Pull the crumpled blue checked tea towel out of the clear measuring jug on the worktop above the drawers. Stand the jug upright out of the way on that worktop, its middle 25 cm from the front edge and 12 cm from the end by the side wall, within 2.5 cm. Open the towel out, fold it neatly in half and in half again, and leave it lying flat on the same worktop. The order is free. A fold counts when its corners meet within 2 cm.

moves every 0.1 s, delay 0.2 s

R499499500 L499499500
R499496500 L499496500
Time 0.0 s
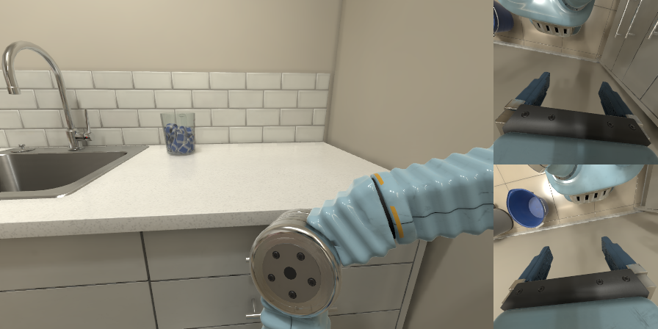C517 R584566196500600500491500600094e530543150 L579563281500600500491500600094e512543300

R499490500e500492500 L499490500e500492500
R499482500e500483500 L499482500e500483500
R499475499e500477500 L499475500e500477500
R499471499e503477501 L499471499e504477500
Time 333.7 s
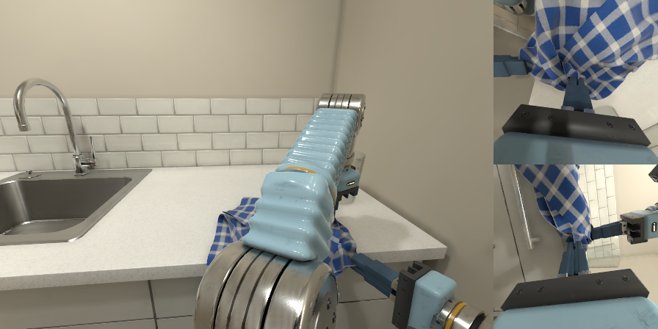C517 R549571329455507589497400506003e584570198 L542562352507598518464486592002e501540280

L499505499498500501500
L499505499498500501500
hold
L498497500500501500500
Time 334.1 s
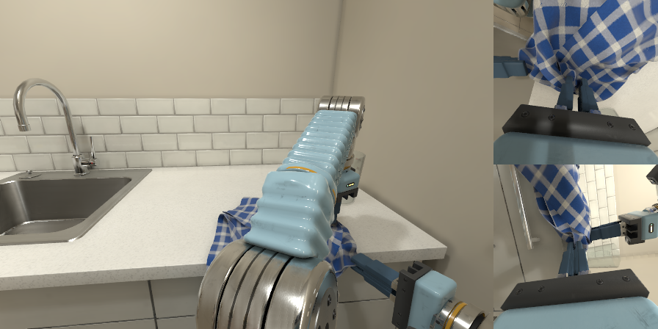C517 R549571329455507589497400506003e584570198 L542564352505599515464487593026e502540281

L496486500504503499500
L494476501508505499508
L490470503511508499500
L485470507511510501500
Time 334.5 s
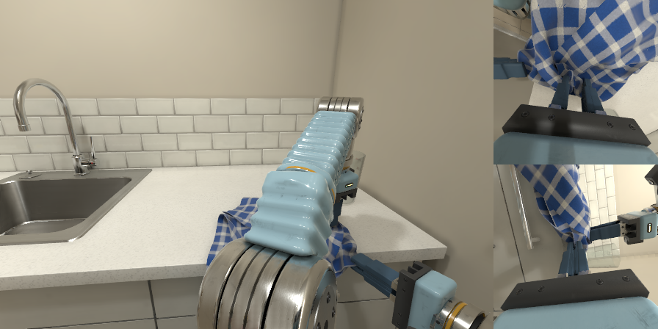C517 R549571329455507589497400506003e584570198 L541561352506598518467485593026e501540280

L479477513509512503500
L474486518506514506500
L471493522504516508500
L470497522503517509500
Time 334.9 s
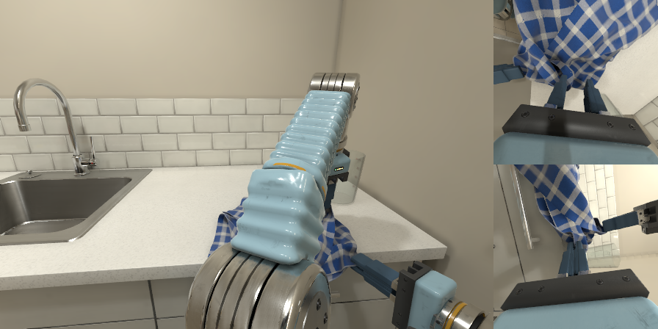C517 R549571329455507589497400506003e584570198 L535551356508595529481472594034e499541281

L470498522502517509500
L471499521502516509500
L472499521501515510500
L474500519501514511500
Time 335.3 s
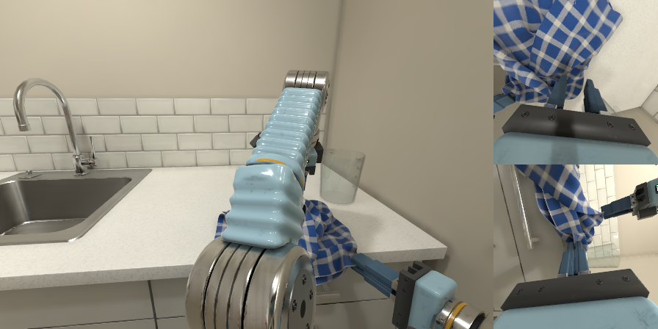C517 R549571329455507589497400506003e584570198 L523551365504595531507469595034e498542287

L477501517500513513500
L479503515499511515500
L481503515498509516500
L482504514497507517500
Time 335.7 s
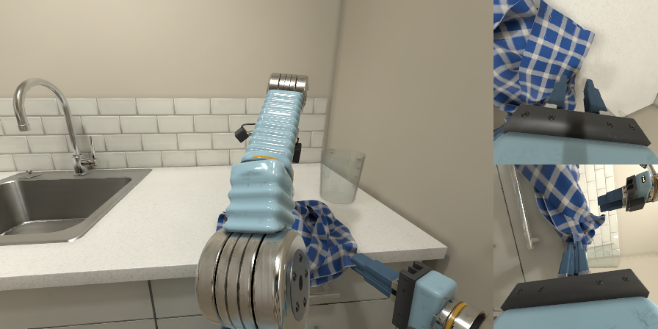C517 R549571329455507589497400506003e584570197 L513551373494595531531472591034e500542293

L483504514497507517500
L483504513496507517500
L483503513496507517500
L485502511496506515500
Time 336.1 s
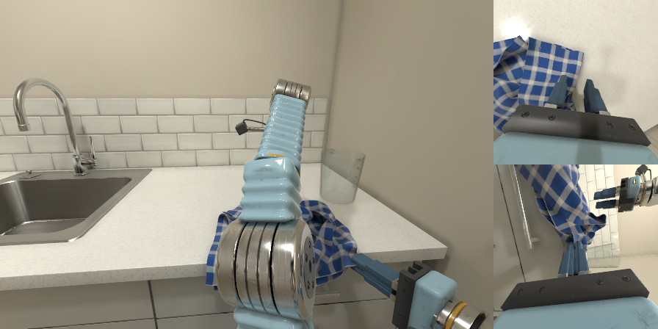C517 R549571329455507589497400506003e584570197 L506554379476593529546485588034e505543298

L489502508497505511500
L493500505498503507500
L496499502499501504500
hold
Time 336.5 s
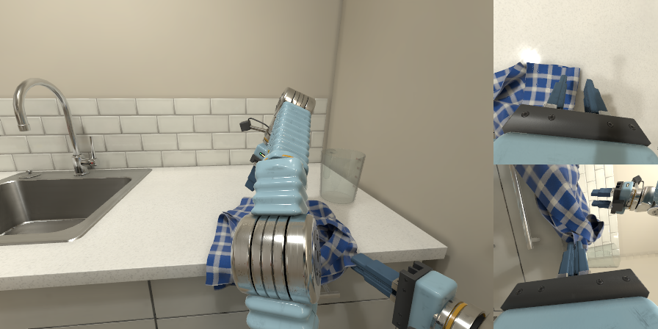C517 R549571329455507589497400506003e584570197 L501555384461588526554499584034e507544302

hold
hold
hold
L499503499499500497500
L498508500497500494500
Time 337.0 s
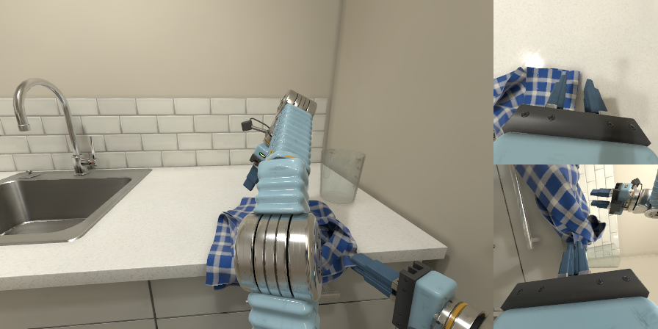C517 R549571329455507589497400506003e584570197 L501555384459588526554500584034e507544302

L498514500494500490500
L499518501492500488500
L499521500492500488500
L499521500494500491500
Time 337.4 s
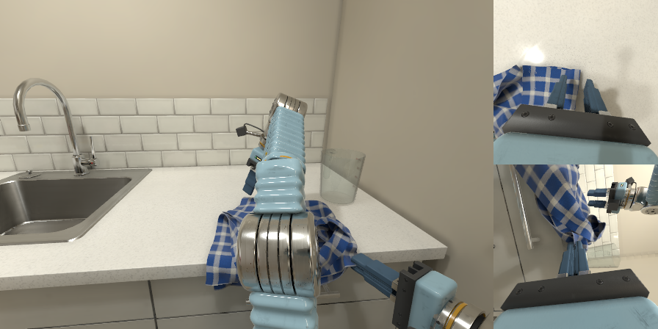C517 R549571329455507589497400506003e584570197 L500561385470593519554500584034e508545304

L499516499497500495500
L500511499
L499505498
hold
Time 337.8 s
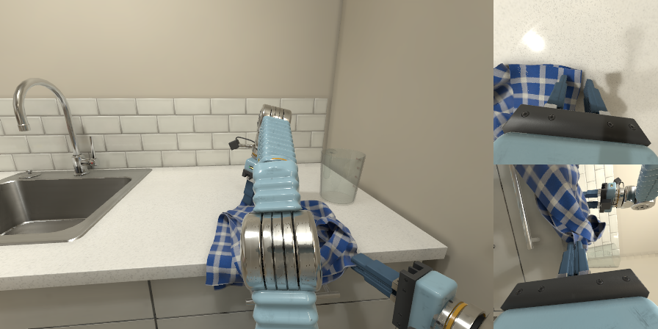C517 R549571329455507589497400506003e584570197 L500568385478597514554501584034e507545304

hold
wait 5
L498499499
L498500500
hold
